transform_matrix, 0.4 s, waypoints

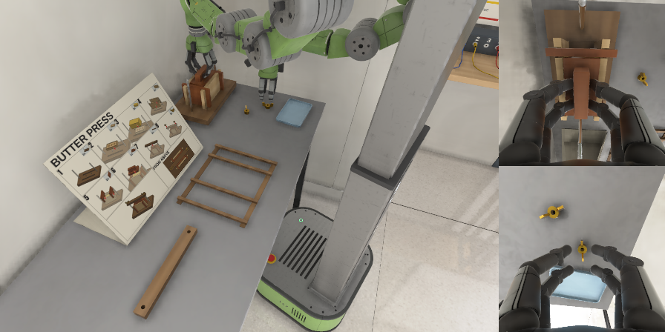R 392 -154 65, 0 0 -100, 43 -90 -1, 28, tips 19 -22 147, 18 22 146, -18 21 146, -18 -22 146. L 615 -37 136, 0 0 -100, -96 -28 0, 16, tips 19 15 146, 18 -17 146, -18 -17 146, -18 15 146. Base. Camera -200 742 819, 41 -54 -74, -79 -61 0
right matrix: 0.901 0.433 -0.004 0.392 0.433 -0.901 0.004 -0.154 -0.002 -0.005 -1.000 0.065; gripper: 0.028; thumb: 0.019 -0.022 0.147; index: 0.018 0.022 0.146; middle: -0.018 0.021 0.146; ring: -0.018 -0.022 0.146
left matrix: 0.283 -0.959 -0.002 0.615 -0.959 -0.283 -0.002 -0.037 0.001 0.003 -1.000 0.136; gripper: 0.016; thumb: 0.019 0.015 0.146; index: 0.018 -0.017 0.146; middle: -0.018 -0.017 0.146; ring: -0.018 0.015 0.146
base: 0.000 0.000 0.000

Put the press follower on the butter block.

right gripper: 0.027; thumb: 0.019 -0.021 0.146; index: 0.018 0.021 0.146; ring: -0.018 -0.021 0.146
left matrix: 0.283 -0.959 -0.002 0.616 -0.959 -0.283 -0.002 -0.037 0.001 0.003 -1.000 0.125; gripper: 0.001; thumb: 0.019 -0.001 0.139; index: 0.017 0.007 0.135; middle: -0.019 0.007 0.135; ring: -0.019 -0.008 0.135
